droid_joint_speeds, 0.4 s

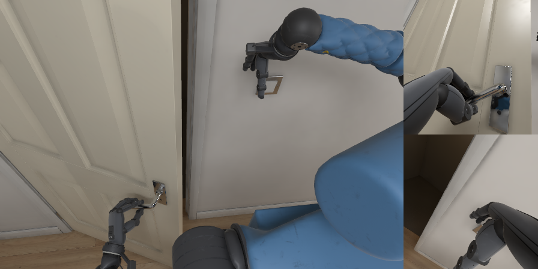R joints 121 4 -82 85 -98 96 -100, 468 59 1362, 0 0 -100, 100 0 0, 96, tips 17 -13 122, 29 106 124, 6 107 125, -18 107 121. L joints -18 0 51 97 117 -68 -54, 321 411 977, 70 -65 -29, -65 -41 -64, 0, tips 16 -35 122, 24 -51 125, 6 -52 124, -13 -56 121. Torso joints 480. Camera -62 297 1777, 64 -12 -76, -13 -99 5

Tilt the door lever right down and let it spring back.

[0.00, 0.00, 0.00, 0.00, 0.00, 0.00, 0.00, 0.00, 0.000, 0.000, 0.000, 0.000, 0.000, 0.000, 0.000, 0.000, 0.000, 0.000, 0.000, 0.000, 0.00, 0.02, 0.00, 0.00, 0.02, -0.01, -0.11, 1.00, -0.010, 0.045, 0.030, 0.001, -0.031, 0.021, 0.000, -0.010, 0.006, -0.002, -0.010, 0.004, 0.000]
